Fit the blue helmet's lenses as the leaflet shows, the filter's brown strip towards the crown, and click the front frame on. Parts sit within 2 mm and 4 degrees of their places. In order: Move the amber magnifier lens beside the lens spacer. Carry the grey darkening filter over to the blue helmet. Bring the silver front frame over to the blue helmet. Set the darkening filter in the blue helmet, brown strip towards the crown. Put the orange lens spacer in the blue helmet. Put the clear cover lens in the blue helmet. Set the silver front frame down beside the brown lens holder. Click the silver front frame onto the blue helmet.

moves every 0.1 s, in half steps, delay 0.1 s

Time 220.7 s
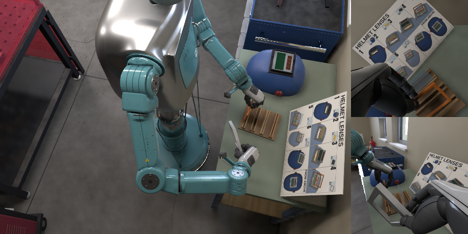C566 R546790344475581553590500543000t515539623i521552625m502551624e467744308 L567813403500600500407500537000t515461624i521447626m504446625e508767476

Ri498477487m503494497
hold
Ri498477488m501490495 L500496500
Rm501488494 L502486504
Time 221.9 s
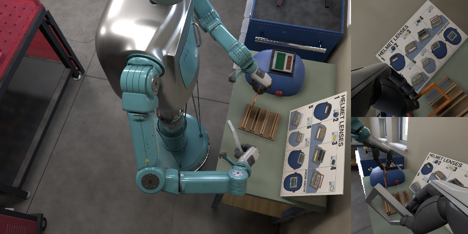C566 R546790344475581553590500543000t515539623i522552625m504552624e467744308 L572791410505600498407505535000t515461624i521448626m504446625e518764484

Ri498478488m501490495 L539468551498496496500e506496528
L546478556499496494500
L547484560499496494500
Rm500488494 L546480561499496494500
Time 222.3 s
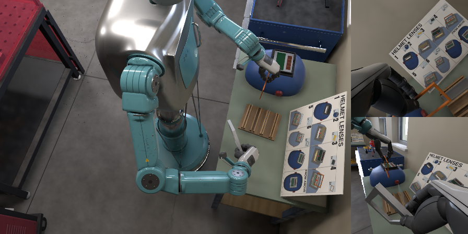C566 R546790344475581553590500543000t515540623i521552624m505552625e467744308 L581785421509600497406509532000t515461624i521448626m504446625e520763490

L545480560499496494500
L546482558498496493500
L546484556498496493500
L544490554499496494500
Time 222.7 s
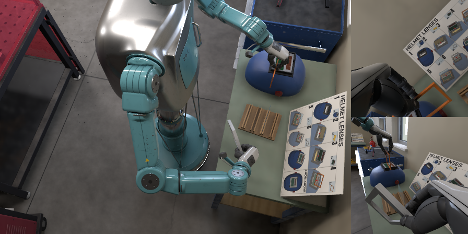C566 R546790344475581553590500543000t515539623i521552624m505552625e467744308 L591780434513599496405514529000t515461624i521448626m504446625e523760499

L542496550496496495500
L539504545496496495500
L535512543498496493500
L534516541496496492500
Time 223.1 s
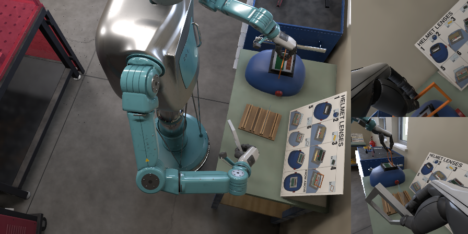C566 R546790344475581553590500543000t515539623i521552624m505552625e467744308 L600780444517598495405518526000t515461624i521448626m504446625e523757506

L533518543495496494500
L533518543496496495500
L532518540498498493500
L530518536498498493500
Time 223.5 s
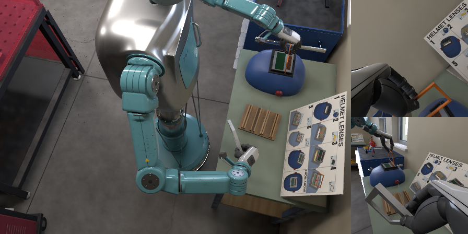C566 R546790344475581553590500543000t515539623i521552624m505552625e467744308 L607784453522597492406523523000t515461624i521448626m504446625e522756511

L526516532496498495500
L520510523496498495500
L512506514
L505502506
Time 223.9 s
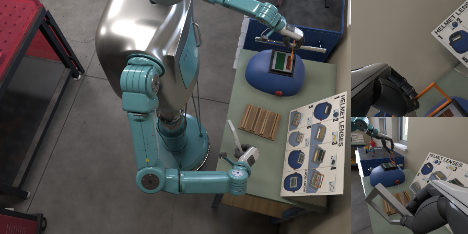C566 R546790344475581553590500543000t515539623i521552624m505552625e467744308 L613787459526596490406527522000t515461624i521448626m504446625e521755514

hold
hold
L498502499500498500500
L498506499
L500510497501498498500
